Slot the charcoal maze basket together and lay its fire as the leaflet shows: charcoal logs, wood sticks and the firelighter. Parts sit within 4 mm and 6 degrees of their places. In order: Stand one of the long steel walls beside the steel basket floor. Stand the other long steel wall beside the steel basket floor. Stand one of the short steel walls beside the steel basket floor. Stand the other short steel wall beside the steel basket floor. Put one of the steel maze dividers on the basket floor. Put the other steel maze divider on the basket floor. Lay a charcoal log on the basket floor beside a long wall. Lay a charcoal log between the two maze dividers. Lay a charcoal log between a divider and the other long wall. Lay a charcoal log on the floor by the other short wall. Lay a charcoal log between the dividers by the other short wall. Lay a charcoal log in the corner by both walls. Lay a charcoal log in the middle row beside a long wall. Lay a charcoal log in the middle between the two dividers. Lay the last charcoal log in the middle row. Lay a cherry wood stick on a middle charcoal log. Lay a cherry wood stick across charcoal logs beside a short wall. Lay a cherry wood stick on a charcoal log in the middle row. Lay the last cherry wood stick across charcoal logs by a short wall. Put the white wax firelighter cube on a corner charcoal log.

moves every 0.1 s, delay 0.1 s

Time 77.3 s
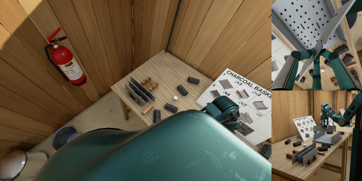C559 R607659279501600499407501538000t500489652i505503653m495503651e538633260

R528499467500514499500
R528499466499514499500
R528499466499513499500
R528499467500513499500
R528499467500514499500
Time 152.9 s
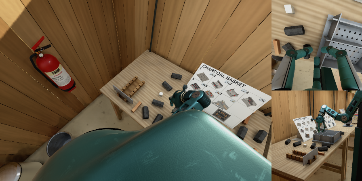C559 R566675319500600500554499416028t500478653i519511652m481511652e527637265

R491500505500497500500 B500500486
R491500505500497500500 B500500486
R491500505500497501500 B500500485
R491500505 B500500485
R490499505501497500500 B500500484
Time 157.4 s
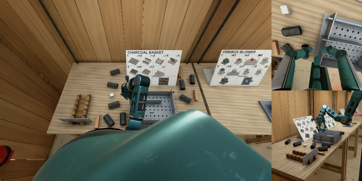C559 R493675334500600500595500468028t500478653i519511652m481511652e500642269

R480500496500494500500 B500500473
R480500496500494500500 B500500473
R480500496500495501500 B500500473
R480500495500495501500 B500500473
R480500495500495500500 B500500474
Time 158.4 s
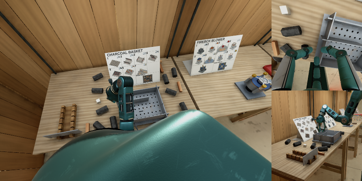C559 R473674329501600500599499487028t500478653i519511652m481511652e494643267

R481500493500495501500 B500500473
R481500492500495500500 B500500474
R481500491500495500500 B500500474
R481500491500494500500 B500500474
R482500492500495500500 B500500474
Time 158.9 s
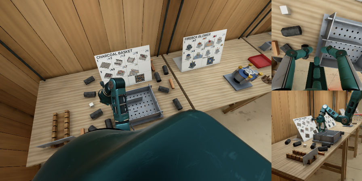C559 R463674325500600500600500497028t500478653i519511652m481511652e491644265

R482500492500495500500 B500500474
R482500491499495501500 B500500474
R483500490500495501500 B500500474
R483500490500495500500 B500500475
R483500490500495500500 B500500475
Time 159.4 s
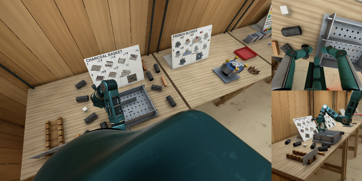C559 R453675320500600500600500506028t500478653i519511652m481511652e488644264

R483500490500495500500 B500500475
R484500490500495500500 B500500475
R484500489500495500500 B500500475
R484500489500495501500 B500500475
R485500489500495501500 B500500476
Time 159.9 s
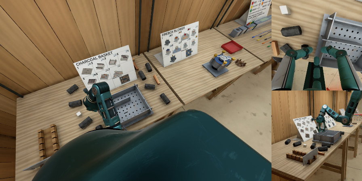C559 R445675315500600500599500516028t500478653i519511652m481511652e486644262

R485500489499495500500 B500500476
R485500488499495500500 B500500476
R486500488500495500500 B500500476
R486500488500495500500 B500500477
R486500488500495500500 B500500478
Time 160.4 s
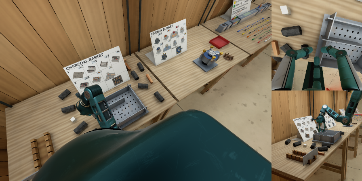C559 R437675309501600500597499525028t500478653i519511652m481511652e483644261

R487500488500496500500 B500500478
R487500488500496500500 B500500478
R488500488500496501500 B500500478
R488500488500495501500 B500500478
R489500488499495500500 B500500478
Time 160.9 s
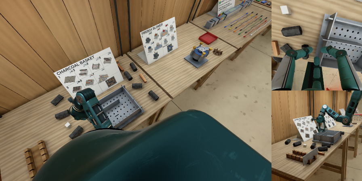C559 R430675303500600500595500532028t500478653i519511652m481511652e482644259

R488499488499496500500 B500500479
R488500488500496500500 B500500480
R489500488500496500500 B500500480
R490500488500496500500 B500500480
R491500488500496500500 B500500480
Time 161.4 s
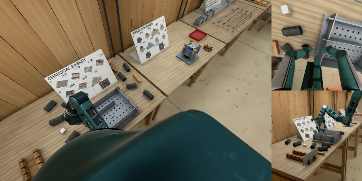C559 R424675296501600500592499539028t500478653i519511652m481511652e480644258

R491500488500496500500 B500500481
R491500488500496501500 B500500481
R491500489500496501500 B500500482
R491500488500496500500 B500500482
R491500489500497500500 B500500483
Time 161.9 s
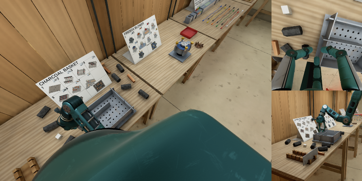C559 R420675290500600500589500546028t500478653i519511652m481511652e478644256

R492500489499497500500 B500500483
R493500489499496500500 B500500484
R493500489500496500500 B500500484
R493500489500497500500 B500500484
R494500490500497500500 B500500485
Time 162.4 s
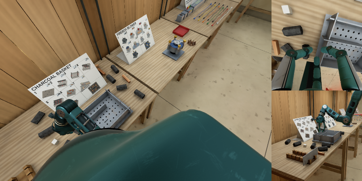C559 R416675284500600500586500551028t500478653i519511652m481511652e477644255

R494500490500497500500 B500500486
R494500490500497500500 B500500486
R494500490500497500500 B500500486
R494499491500497500500 B500500487
R495499491500497500500 B500500487
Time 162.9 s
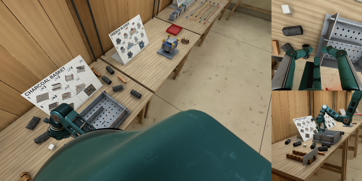C559 R412675279501600500583499556028t500478653i519511652m481511652e475644254

R495500491 B500500488
R495500491499498500500 B500500488
R496500492499497500500 B500500489
R496500492500497501500 B500500489
R496500492500498501500 B500500490
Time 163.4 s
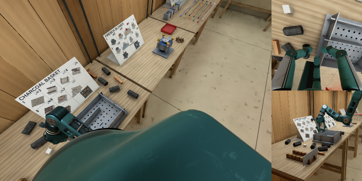C559 R410675275500600500580500560028t500478653i519511652m481511652e474644253

R496500492500498500500 B500500490
R497500493500498500500 B500500491
R497500493500498500500 B500500492
R497500494500498500500 B500500492
R497500494 B500500492
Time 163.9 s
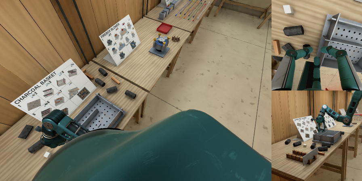C559 R408675271500600500578500563028t500478653i519511652m481511652e474644252

R498500495500498500500 B500500493
R498500494 B500500494
R498500495500499500500 B500500494
R498500496500499500500 B500500495
R498500496 B500500496
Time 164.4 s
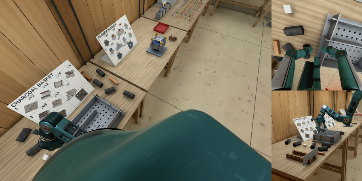C559 R407675269500600500576500564028t500478653i519511652m481511652e473644251

R498500496500499500500 B500500496
R498500496500499500500 B500500496
R499499497500499500500 B500500497
R499499498500499500500 B500500498
R499500498 B500500498
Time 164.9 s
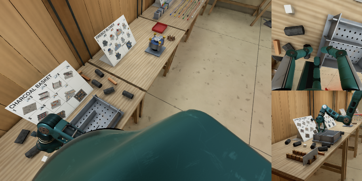C559 R406674267500600500575500566028t500478653i519511652m481511652e473644251

hold
R500500498500499500500
R499500493500498500500
R500500491 B503500500
R503500491 B506500500
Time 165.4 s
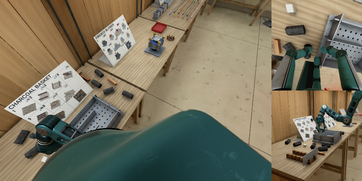C559 R406675264500600500574500567028t500478653i519511652m481511652e473644250

R505500493 B509500500
R507501493 B512500500
R509500491 B514500500
R510500490 B515500501
R510500489 B514500501
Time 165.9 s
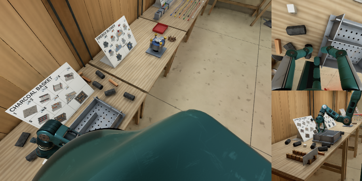C559 R410674259500600500574500567028t500478653i519511652m481511652e477645247

R510500489 B514500500
R509500490 B513500500
R507500492 B512500500
R506500494 B509500500
R504500496 B506500500
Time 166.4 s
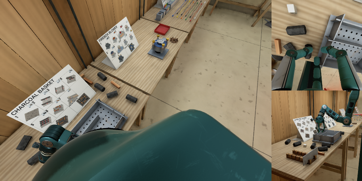C559 R414675255500600500574500567028t500478653i519511652m481511652e482646244

hold
hold
hold
R500500497500499500500
R499500495500497501500
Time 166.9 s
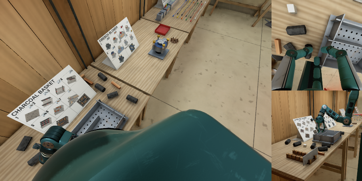C559 R414674254500600500574500568028t500478653i519511652m481511652e482647245

R497501490500494502500
R496500485500491502500
R495500479500488502500
R494500474500486503500
R494500472500485504500
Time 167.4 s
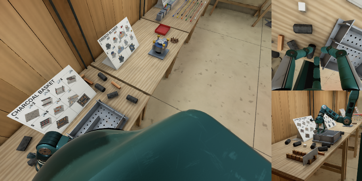C559 R412675245496600500561502579028t500478653i519511652m481511652e482647243

R493500472499484504500
R493501472499484504500
R493501471499484504500
R493500471499484504500
R493500471500484504500
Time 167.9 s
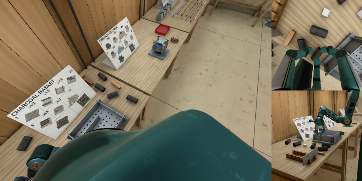C559 R408675230489599498535506593028t500478653i519511652m481511652e480646241

R493500471500484504500
R493500471499484504500
R493500472499484504500
R493500472499484504500
R493501472499484503500
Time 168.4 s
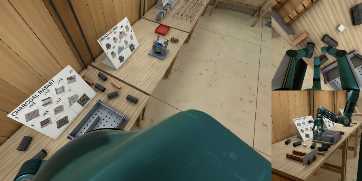C559 R404675215484598494506507600028t500478653i519511652m481511652e475645238

R493501472500484503500
R493500471500483504500
R493500471499483504500
R493500471499484504500
R493500472500484504500
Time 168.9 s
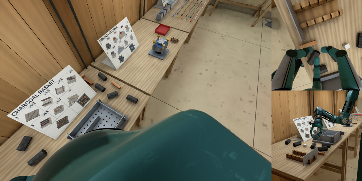C559 R400675199480597488476507597028t500478653i519511652m481511652e469643234

R493500472500484504500
R493500471499484504500
R493501471499484503500
R493500472499484503500
R493500472500484504500
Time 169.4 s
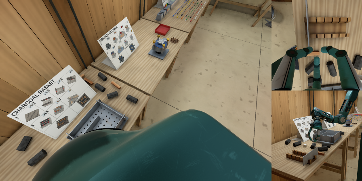C559 R396676184478596482449505586028t500478653i519511652m481511652e461640228

R493500472500484504500
R493501472500484504500
R492501473499484503500
R492503475499484503500
R492505477499485502500
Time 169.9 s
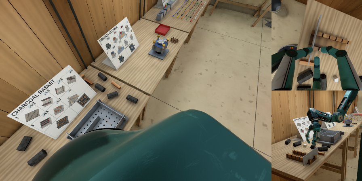C559 R392676170478594475426501567028t500478653i519511652m481511652e452633221

R493507481500487501500
R494507486500489501500
R497506491500493501500
R498503496500496500500
R499501499
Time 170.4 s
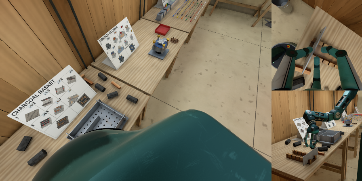C559 R390679163482594471416500554028t500478653i519511652m481511652e446628216

hold
hold
hold
R500503501
R501508502500499500500
R501515504
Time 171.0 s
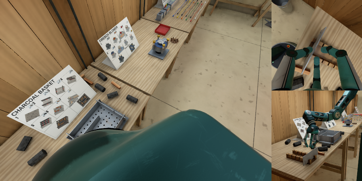C559 R390680163482594471415500553028t500478653i519511652m481511652e445628216

R501520506
R501524506500499500500
R501524504
R501520502
R500515501
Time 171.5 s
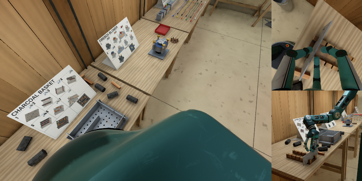C559 R390691165482594471414500552028t500478653i519511652m481511652e445628217

R500510500
R500506500
hold
hold
hold
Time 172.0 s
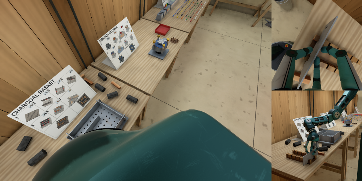C559 R390695165482594471414500552028t500478653i519511652m481511652e445627217

Rt500506499i496498500m504498500
hold
Rt500506500i496498500m504498500
Rt500504500i496497500m504498500
R500500500t500504500i496497500m504498500
Rt500505500i496497500m504498500
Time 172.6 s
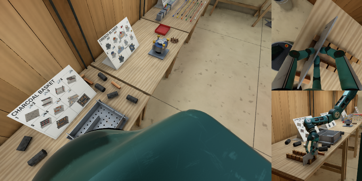C559 R390695165482594471414500552015t500485652i515508653m486508652e445627217

Rt500505500i495497500m504498500
Rt500505500i495497500m504498500
Rt500499500i495497500m502499500
Ri494496499m500500499
Rt500502499m501499500
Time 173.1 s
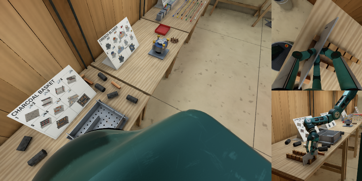C559 R390695165482594471414500552008t500487654i510506654m490506653e444627217

Rt500513495i488493492m512493494
Rt500521489i479488483m522487485
Rt500526484i472484476m527485479
Ri474485478
Rt500526484m523487481
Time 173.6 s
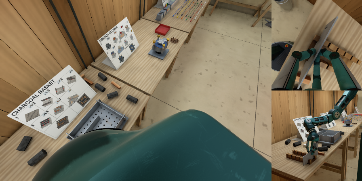C559 R390696165482594471414500552000t500489653i506503652m494503650e445627217

Rt500525484
hold
hold
R499499501
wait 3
R499498500t500526484i476485479m522487482
R499496500i476484479m522487482
R499494501i476484479m522487482
R500491501i476484479m522487482
R500488501i476484479m522487482
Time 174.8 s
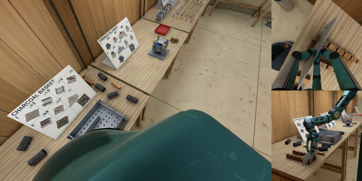C559 R390695166483594471414500552000t500489653i506503652m494503651e445627217

R500485501i476484479m522487482
R500482501i476484479m522487482
R500482501i476484479m522487482
R500481500i477484479m522487482
R501481500i477484480m522487482
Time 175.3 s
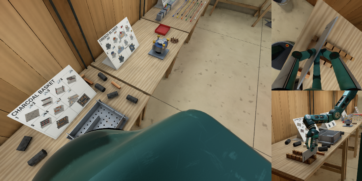C559 R390687166482594471414500552000t500489653i506503651m494503651e446628218

R501481500t501526483i477484480m522487482
R502484501i477484480m522487482
R501488500i477484480m522486482
R500492500t501526483i477483480m522486482
Rt501526483i477483480m522486482
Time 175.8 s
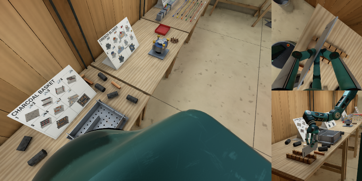C559 R390680166482594471414500552000t500489653i506503651m494503651e446628218

Ri477483480m522486482
Rt501527483i477483480m522486482
Rt501527483i478483481m522486483
Rt501527483i478483481m522486483
Rt501527483i478483481m521486483
R501499501t501527482i478483480m521486482
Rt501527482i478483480m521486482
Rt501527483i478483481m521486483
